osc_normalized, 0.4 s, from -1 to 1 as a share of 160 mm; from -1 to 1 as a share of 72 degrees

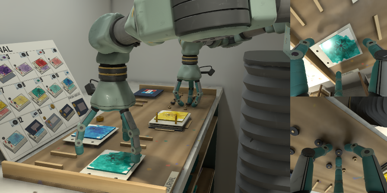R 412 -225 24, 0 0 -100, -1 100 0, 36, tips 0 -26 147, 22 13 147, -22 13 147. L 470 348 59, 0 2 -100, 0 -100 -2, 130, tips 0 73 147, 63 -36 147, -63 -36 147. Base. Camera 201 937 325, 31 -92 -23, -95 -32 0

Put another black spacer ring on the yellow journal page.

[0.000, 0.000, 0.000, 0.000, 0.000, 0.000, 0.85, 0.000, 0.040, -0.011, -0.045, -0.022, -0.014, 0.043, -0.022, -0.015, 0.000, 0.000, 0.000, 0.000, 0.000, 0.000, -0.83, 0.000, 0.000, 0.000, 0.000, 0.000, 0.000, 0.000, 0.000, 0.000, 0.000, 0.000, 0.000]
